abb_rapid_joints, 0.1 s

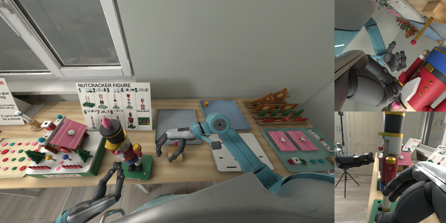R joints 1 25 -12 131 78 -77 -4, 264 -58 202, -38 56 -74, 61 75 25, 29, tips 15 25 124, 24 70 125, 6 69 125. L joints -43 36 -9 139 131 -30 148, 261 107 241, 91 -37 19, 36 93 5, 0, tips 17 -51 121, 24 -53 126, 6 -45 123. Torso joints 419. Base. Head -16 48. Camera 111 -22 624, 64 -18 -74, -28 -96 0
T_ROB_R: MoveAbsJ [0.9,25.5,-12.4,131.2,78.4,-77.5,-3.6], vmax, fine, tool0;
T_ROB_R: g_MoveTo 29.4;
T_ROB_R: Set_thumb [15.1,24.8,124.3];
T_ROB_R: Set_index [23.7,69.5,125.4];
T_ROB_R: Set_middle [6.3,68.8,125.4];
T_ROB_L: MoveAbsJ [-43.0,36.1,-9.2,138.7,130.7,-29.7,147.7], vmax, fine, tool0;
T_ROB_L: g_MoveTo 0.0;
T_ROB_L: Set_thumb [17.2,-51.0,120.7];
T_ROB_L: Set_index [24.0,-52.8,126.2];
T_ROB_L: Set_middle [6.5,-45.4,122.8];
Set_torso [419.0];
Set_base [0.0,0.0,0.0];
Set_head [-16.0,48.1];

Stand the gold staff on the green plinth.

T_ROB_R: MoveAbsJ [6.1,26.7,-9.8,123.9,82.8,-79.0,-2.1], vmax, fine, tool0;
T_ROB_R: g_MoveTo 29.8;
T_ROB_R: Set_thumb [15.3,25.0,124.3];
T_ROB_R: Set_middle [6.2,69.0,125.5];
T_ROB_L: MoveAbsJ [-43.4,36.1,-6.4,137.0,127.4,-34.4,139.8], vmax, fine, tool0;
T_ROB_L: Set_thumb [18.2,-65.6,112.8];
T_ROB_L: Set_index [20.1,-37.9,119.4];
T_ROB_L: Set_middle [4.8,-38.5,118.5];
